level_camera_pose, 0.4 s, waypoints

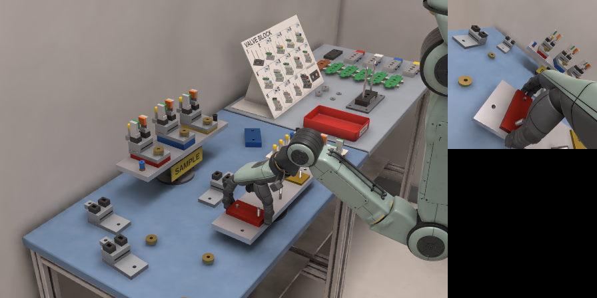R 65 832 1135, -3 100 5, -81 -5 58, 97, tips 19 -2 148, 30 114 150, 9 115 150, -14 51 68. Base. Camera 1763, 0 50 87, 100 0 0
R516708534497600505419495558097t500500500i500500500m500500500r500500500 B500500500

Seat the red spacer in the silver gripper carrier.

R516705534496600505419494558103t500496500i500505500m500505500r500499500
